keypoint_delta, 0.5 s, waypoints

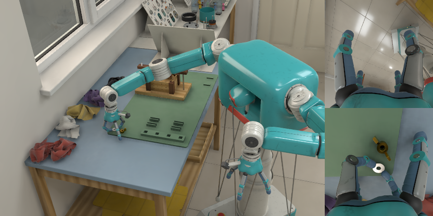R -313 1214 1585, 0 100 0, -91 0 -42, 21, tips 0 -18 111, 87 0 115, 0 17 110, -87 0 116. L 239 1007 976, 0 100 0, -84 0 54, 126, tips 0 73 123, 73 0 123, 0 -73 123, -73 0 123. Base. Camera 1224, -3 57 82, 100 6 0

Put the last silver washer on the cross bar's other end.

R500480501486500493513500505t500503498i492500504m500496498r507500504 L500500500 B500500500
